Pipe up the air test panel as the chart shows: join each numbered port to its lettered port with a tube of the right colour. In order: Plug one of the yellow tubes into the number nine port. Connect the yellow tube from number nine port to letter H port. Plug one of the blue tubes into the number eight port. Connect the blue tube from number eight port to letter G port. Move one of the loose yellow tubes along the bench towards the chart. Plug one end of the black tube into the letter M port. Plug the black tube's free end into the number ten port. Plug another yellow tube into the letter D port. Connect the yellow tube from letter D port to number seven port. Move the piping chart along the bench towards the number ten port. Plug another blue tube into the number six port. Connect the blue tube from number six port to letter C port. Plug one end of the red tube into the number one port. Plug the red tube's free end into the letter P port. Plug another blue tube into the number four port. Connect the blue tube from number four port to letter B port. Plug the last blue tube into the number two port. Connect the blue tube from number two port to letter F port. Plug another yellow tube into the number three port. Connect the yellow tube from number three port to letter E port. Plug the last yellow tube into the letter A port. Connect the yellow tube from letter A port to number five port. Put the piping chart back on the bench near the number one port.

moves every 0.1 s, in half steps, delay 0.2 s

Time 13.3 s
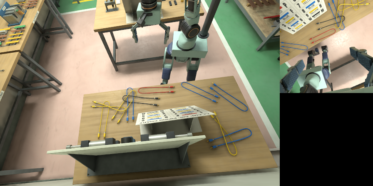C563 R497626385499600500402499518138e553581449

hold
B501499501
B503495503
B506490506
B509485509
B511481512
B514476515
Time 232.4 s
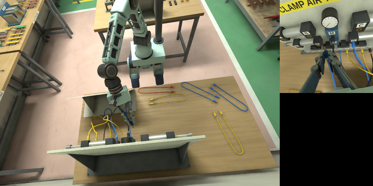C563 R464666293521580444404507473013e472586413

R419506473511516507500
R433510472511512507500
R453508468509508508500
R474506467504504507500
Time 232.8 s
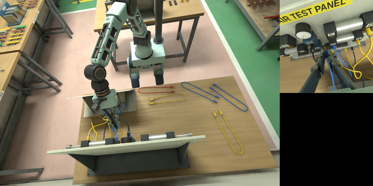C563 R446664288510584447401504488013e470588407

R490504476502502506500
hold
R500498500
hold
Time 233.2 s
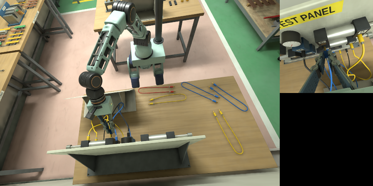C563 R441665282505587450400500490013e468593399

hold
hold
hold
R502498495502502499500
R503496490502504499500
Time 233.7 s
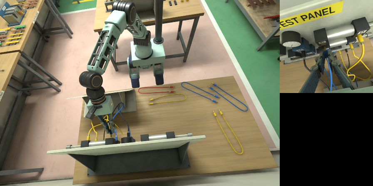C563 R441665283504586450400500491013e468593399

R502498489
R503500490
R502500489
R502500487
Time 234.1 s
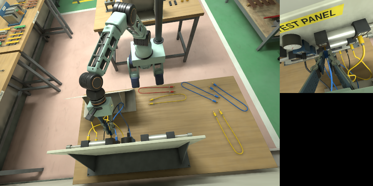C563 R441664281504587451400500492013e469594397

R500498483
R502496476500500500500
R502496468
R504494467
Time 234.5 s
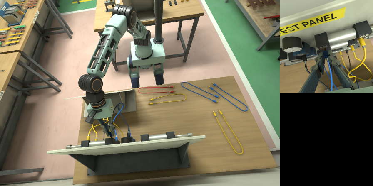C563 R441664278504587452400500492013e468596395

R502496468
R501496478
R501498489
R499500498
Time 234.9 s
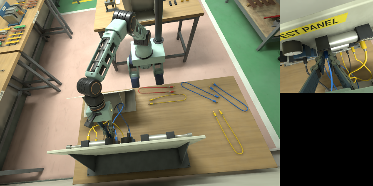C563 R441664276504589454400501492013e468599390

R501502502
R499502503
hold
R501500502
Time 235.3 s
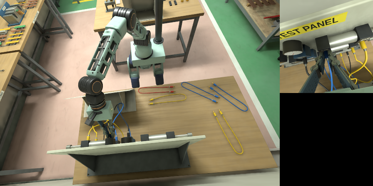C563 R441664277504587451400500492013e468597393

hold
hold
R499500503500500500513
hold
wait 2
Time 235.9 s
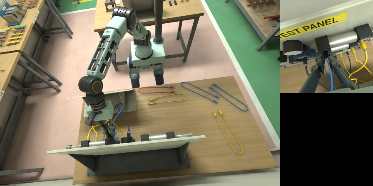C563 R441664277504587451400500492014e468596394

R501490510
R502474531
R514468552502492499500
R533478571504482501500
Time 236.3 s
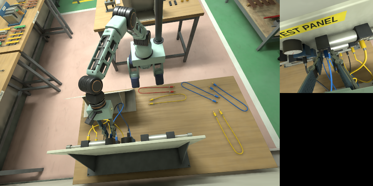C563 R441664278504587451400500492026e468596395

R551502575507474502500
R567528572508470504500
R575546565508466504500
R577550564504464501500
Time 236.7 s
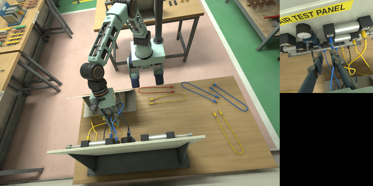C563 R446659290507588453401500484026e471589406

R574546568501466497500
R575546571499468496500
R577546571497468497500
R574544568496468495500
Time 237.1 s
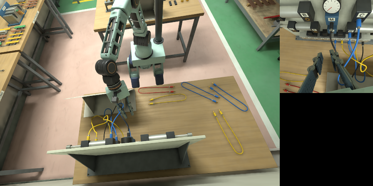C563 R464670306518589459410499457026e474584416

R573548570496466495500
R570548567496466495500
R570552567496464495500
R569554565496464495500
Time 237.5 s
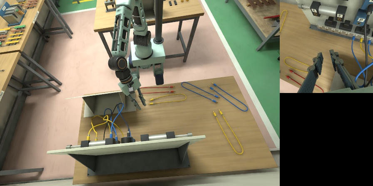C563 R480680321530587461423499436026e477581425

R569556565496462495500
R569556565496462495500
R569558565499462496500
R570556567501464497500
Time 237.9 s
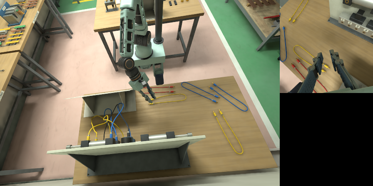C563 R496692336543585468443498418026e478581428

R571554566502464499500
R572550568501464502500
R571546565503468503500
R571548565504470507500
